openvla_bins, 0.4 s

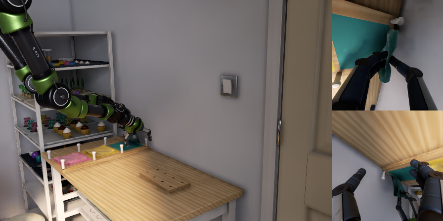R -139 156 1682, 14 72 68, -97 22 -3, 99, tips 0 -59 146, 12 58 147, -12 58 147. L -211 101 1870, 39 80 46, 62 -60 50, 0, tips 0 9 147, 12 -6 148, -12 -7 148. Base. Camera 1383, -3 -98 -21

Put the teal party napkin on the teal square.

128 128 128 128 128 128 202 128 128 128 128 128 128 128 128 128 122 137 123 128 129 130 0 128 128 128 128 128 128 128 128 128 128 128 128
